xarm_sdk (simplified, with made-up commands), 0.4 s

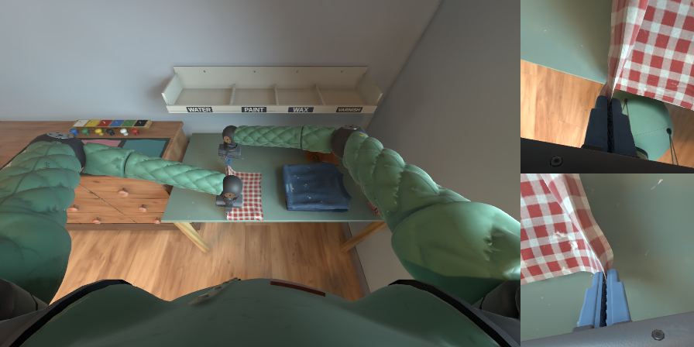R 789 185 876, 0 22 -98, -1 98 22, 3. L 508 155 860, 0 20 -98, 0 -98 -20, 3. Base. Head 0 52. Camera 142 4 1621, 61 0 -79, 0 -100 0
right.set_servo_cartesian([788.8, 184.7, 875.9, 167.2, 0.1, -179.5])
right.set_gripper_position(20)
left.set_servo_cartesian([507.7, 154.9, 860.4, -168.4, -0.2, 0.1])
left.set_gripper_position(20)
base.move(0.0, 0.0, 0.0)
head.move(0.0, 51.9)

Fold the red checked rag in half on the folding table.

right.set_servo_cartesian([790.8, 160.2, 862.6, 158.2, 0.1, -179.7])
right.set_gripper_position(23)
left.set_servo_cartesian([507.3, 137.6, 852.3, -159.9, -0.1, 0.1])
left.set_gripper_position(19)
